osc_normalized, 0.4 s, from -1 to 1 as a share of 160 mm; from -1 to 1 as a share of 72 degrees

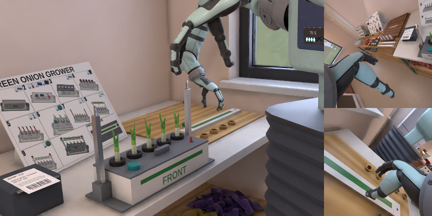R 78 -530 74, -6 -2 -100, -37 93 1, 55, tips 13 6 104, 20 73 105, 5 73 106. L 457 114 335, 0 0 -100, -100 0 0, 81, tips 13 10 103, 18 -89 104, 3 -90 105. Base. Camera 753 667 421, -36 -90 -25, -92 38 -5

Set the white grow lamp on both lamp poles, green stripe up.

[-0.050, -0.042, -0.107, 0.012, -0.044, 0.056, -0.37, 0.000, 0.000, 0.000, 0.000, 0.000, 0.000, 0.000, 0.000, 0.000, 0.000, 0.000, 0.000, 0.000, 0.000, 0.000, -1.00, 0.000, 0.000, 0.000, 0.000, 0.000, 0.000, 0.000, 0.000, 0.000, 0.000, 0.000, 0.000]
